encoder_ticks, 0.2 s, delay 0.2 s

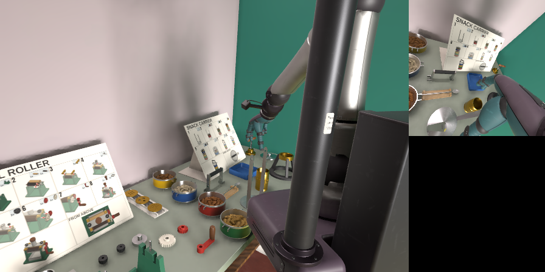R joints 24 7 24 124 -8 13 5, 480 4 266, 0 0 -100, 100 0 0, 96, tips 15 -12 123, 24 105 124, 6 106 125, -10 40 67, -21 39 63. Torso joints 755. Base. Camera -397 414 582, 93 -22 -30, -22 -98 2
2327,2129,2317,3457,1961,2194,2105,96,15,-12,123,24,105,124,6,106,125,-10,40,67,-21,39,63,755,0,0,2048

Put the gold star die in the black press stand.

2299,2115,2338,3433,1959,2232,2117,96,15,-12,123,23,106,124,6,106,125,-10,40,67,-21,39,60,755,0,0,2048
